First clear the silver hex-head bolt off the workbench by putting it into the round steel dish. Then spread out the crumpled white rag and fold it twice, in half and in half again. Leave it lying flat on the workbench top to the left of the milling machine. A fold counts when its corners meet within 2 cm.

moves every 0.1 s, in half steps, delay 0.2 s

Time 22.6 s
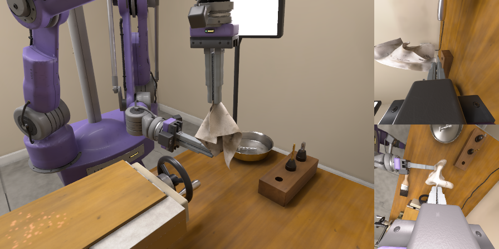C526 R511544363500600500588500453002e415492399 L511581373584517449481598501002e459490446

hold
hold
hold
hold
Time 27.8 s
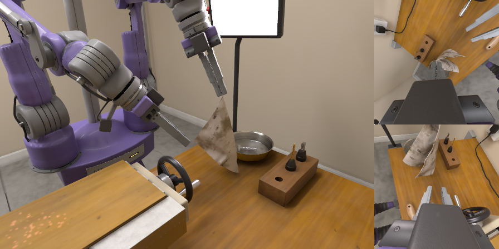C526 R493569370565575513529491405024e378483417 L517546382535593486408537514002e447483483

R493526546513534462500
R500520533513532466500
R500510518509518480500
hold
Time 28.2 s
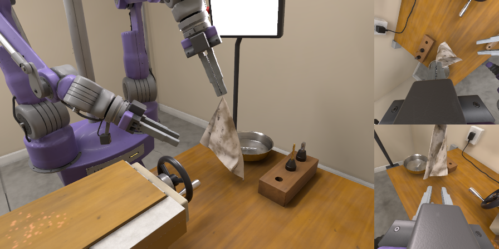C526 R489576382587549497497498400024e365484423 L517546382535593486408537514002e447483483

R500502500500500500500
hold
hold
hold
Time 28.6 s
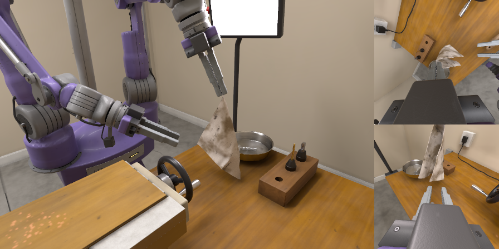C526 R489576383588547496495500400024e366484423 L517546382535593486408537514002e447483483

hold
hold
hold
hold
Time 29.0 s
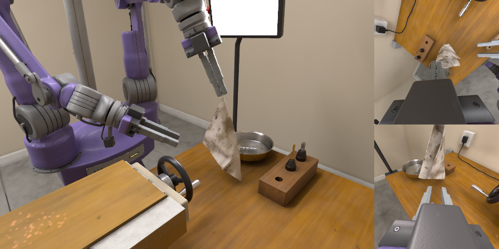C526 R489576383588547496495500400024e366484423 L517546382535593486408537514002e447483483

hold
hold
hold
hold
